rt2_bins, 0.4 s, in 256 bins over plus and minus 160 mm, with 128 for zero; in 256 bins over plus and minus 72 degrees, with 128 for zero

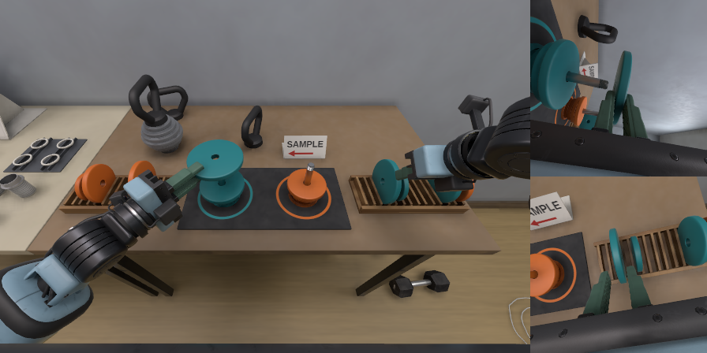R 492 -298 922, 49 0 -87, 1 -100 1, 24. L 496 140 925, 79 -62 -2, 2 -1 100, 13. Base. Head 0 50. Camera 209 0 1252, 64 0 -77, 0 -100 0

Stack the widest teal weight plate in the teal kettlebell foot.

0 130 128 123 128 128 128 198 128 128 126 128 128 128 255 128 128 128 128 128
